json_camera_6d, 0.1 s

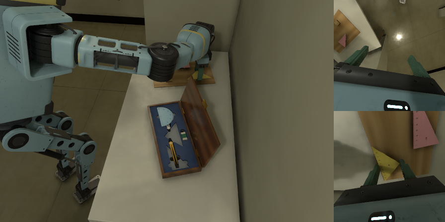R 143 -173 1165, 0 67 74, -11 -74 66, 55. L -242 -509 1101, 0 66 75, -72 -52 45, 110. Base. Camera 803, 0 -66 -76
{"right": {"position": [0.143, -0.173, 1.165], "rotation": [-0.994, 0.078, -0.072, -0.106, -0.739, 0.665], "gripper": 0.055}, "left": {"position": [-0.242, -0.509, 1.101], "rotation": [-0.691, 0.544, -0.476, -0.723, -0.523, 0.451], "gripper": 0.110}, "base": [0.000, 0.000, 0.000]}

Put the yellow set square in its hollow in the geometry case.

{"right": {"position": [0.117, -0.170, 1.145], "rotation": [-0.976, 0.162, -0.146, -0.218, -0.726, 0.652], "gripper": 0.050}, "left": {"position": [-0.243, -0.509, 1.101], "rotation": [-0.691, 0.544, -0.476, -0.723, -0.523, 0.451], "gripper": 0.110}, "base": [0.000, 0.000, 0.000]}
